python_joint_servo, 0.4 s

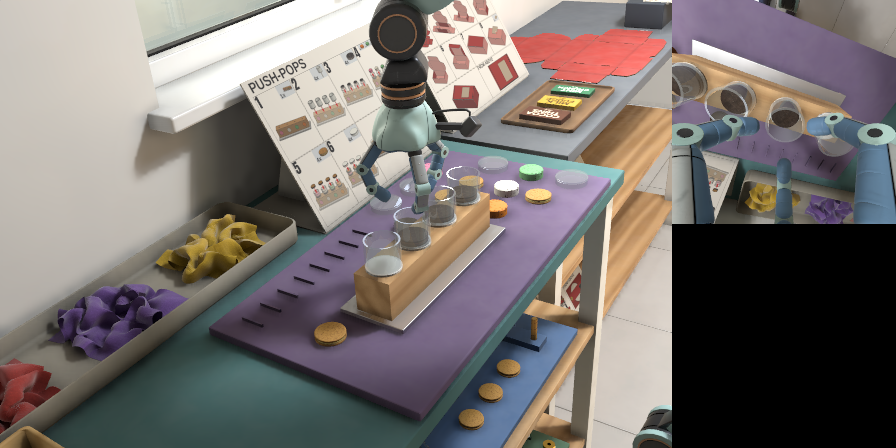R joints -24 23 110 -5 40 -50, 409 183 157, 0 -1 -100, 21 98 -1, 57, tips 0 -38 137, 31 18 137, -31 18 137. Torso joints 280. Base. Camera -99 985 651, 55 -68 -48, -81 -58 -10
arm.servo_j([-0.413, 0.406, 1.922, -0.094, 0.694, -0.878])
arm.gripper.move(0.057)
arm.move_thumb(0.000, -0.038, 0.137)
arm.move_index(0.031, 0.018, 0.137)
arm.move_middle(-0.031, 0.018, 0.137)
torso.move(0.280)
base.move(0.000, 0.000, 0.000)

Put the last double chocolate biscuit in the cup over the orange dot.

arm.servo_j([-0.367, 0.367, 1.887, -0.069, 0.768, -0.640])
arm.gripper.move(0.056)
arm.move_thumb(0.000, -0.037, 0.136)
arm.move_index(0.032, 0.018, 0.137)
